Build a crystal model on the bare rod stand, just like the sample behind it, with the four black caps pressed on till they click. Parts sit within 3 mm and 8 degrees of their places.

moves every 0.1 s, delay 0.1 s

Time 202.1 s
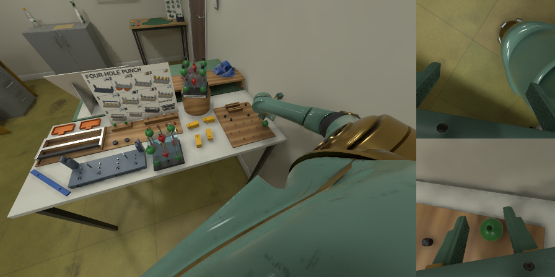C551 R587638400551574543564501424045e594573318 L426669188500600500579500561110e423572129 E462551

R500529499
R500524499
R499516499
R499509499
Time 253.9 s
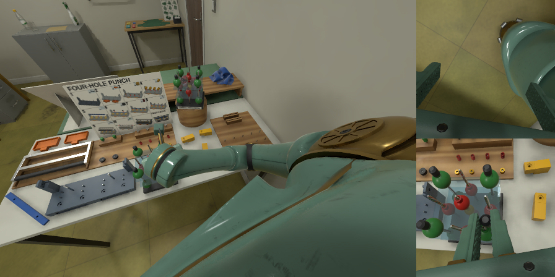C551 R459608317466574558586499552014e536600311 L426669188500600500579500561110e424572129 E462551

hold
hold
hold
R500501500
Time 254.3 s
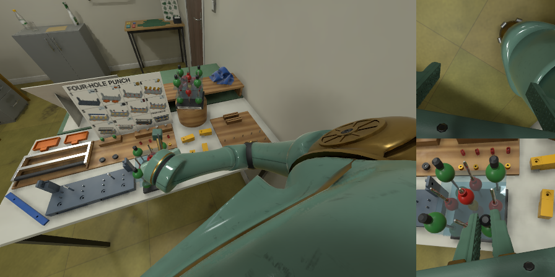C551 R457610315464574556585501553014e536600312 L426669188500600500579500561110e423572129 E462551

R500503500
R500504501
R500505500
R500505500
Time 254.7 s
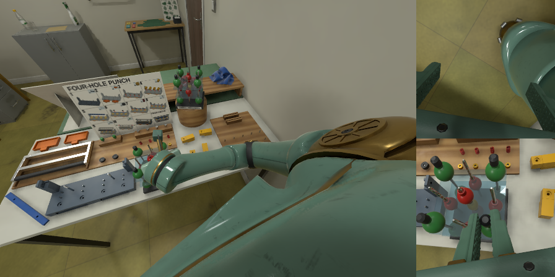C551 R457612315464574556585501553014e537599313 L426669188500600500579500561110e423572129 E462551

R500505500
R501506500
R500506500
R499506500
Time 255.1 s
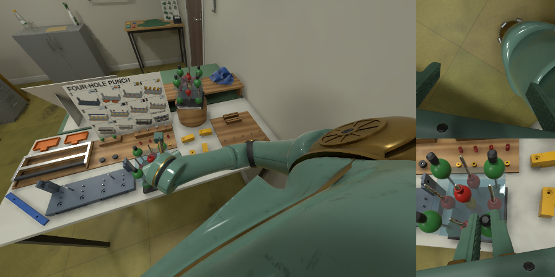C551 R457614315464574557585500553014e538599313 L426669188500600500579500561110e423572129 E462551

R500506500
R500500500500500500500
R499499500
hold
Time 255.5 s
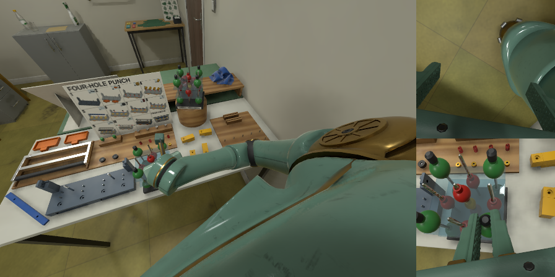C551 R458615315464574557585500553014e538599314 L426669188500600500579500561110e423572129 E462551

hold
hold
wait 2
R499499500500499500500
hold
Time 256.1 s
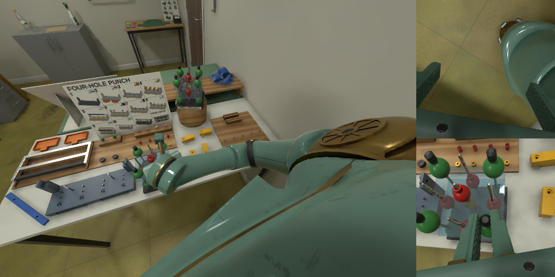C551 R457615315464574557585500553014e538599314 L426669188500600500579500561110e423572129 E462551

R499498500
hold
R500500500500500500500
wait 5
R499500500500500500514
R499500500500500500509
